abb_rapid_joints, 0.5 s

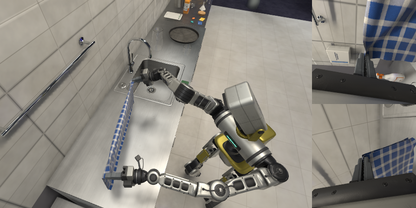R joints 131 5 102 107 127 60 -14, 401 -644 248, 76 -51 -41, -34 23 -91, 3. L joints 88 -9 -80 33 -164 16 -33, 752 -118 243, 88 -46 -5, 1 13 -99, 3. Torso joints 403. Camera 699 195 1096, -31 -54 -78, -89 46 3
T_ROB_R: MoveAbsJ [130.9,5.3,101.8,107.2,127.4,59.7,-14.1], vmax, fine, tool0;
T_ROB_R: g_MoveTo 3.0;
T_ROB_L: MoveAbsJ [88.0,-9.0,-80.3,33.4,-163.5,15.7,-33.0], vmax, fine, tool0;
T_ROB_L: g_MoveTo 3.1;
Set_torso [402.7];

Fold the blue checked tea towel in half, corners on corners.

T_ROB_R: MoveAbsJ [132.6,3.2,99.7,109.3,120.8,59.6,-10.4], vmax, fine, tool0;
T_ROB_R: g_MoveTo 5.2;
T_ROB_L: MoveAbsJ [89.5,-4.1,-82.6,42.6,-157.2,21.3,-35.1], vmax, fine, tool0;
T_ROB_L: g_MoveTo 5.4;
